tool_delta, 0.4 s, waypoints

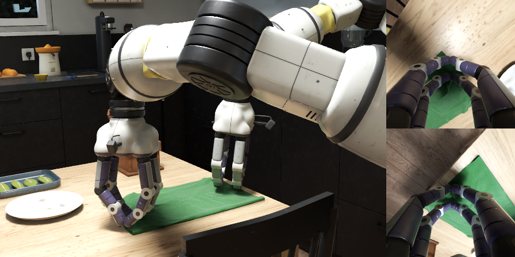R 93 450 1352, -10 99 2, -22 0 -98, 0, tips 30 -9 235, 29 12 235, -29 12 235, -29 -8 236. L -167 449 1108, -2 99 -10, -98 0 22, 0, tips 29 7 235, 29 -11 236, -29 -13 235, -29 11 235. Camera 1232, 0 21 98, 100 2 0

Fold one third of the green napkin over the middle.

Rt500511495i500482492m500483493r500518492 L500500500t500475488i500536481m500535482r500467483
